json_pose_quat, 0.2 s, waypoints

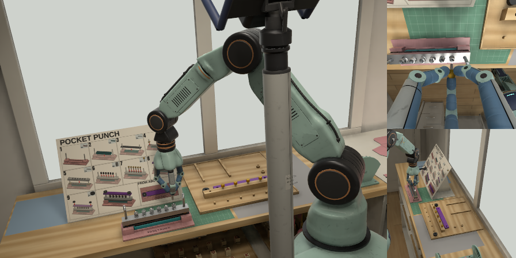R 416 284 132, 0 -1 -100, -68 -73 1, 9, tips 0 -13 146, 11 6 146, -11 6 146. Base. Camera -601 646 787, 84 -38 -38, -44 -90 -7
{"arm": {"position": [0.416, 0.284, 0.132], "rotation": [0.004, 0.931, -0.365, 0.001], "gripper": 0.009, "thumb": [0.000, -0.013, 0.146], "index": [0.011, 0.006, 0.146], "middle": [-0.011, 0.006, 0.146]}, "base": [0.000, 0.000, 0.000]}

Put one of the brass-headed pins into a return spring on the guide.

{"arm": {"position": [0.416, 0.284, 0.120], "rotation": [0.001, 0.931, -0.365, 0.000], "gripper": 0.000, "thumb": [0.000, -0.008, 0.144], "index": [0.004, 0.002, 0.142], "middle": [-0.004, 0.002, 0.142]}}
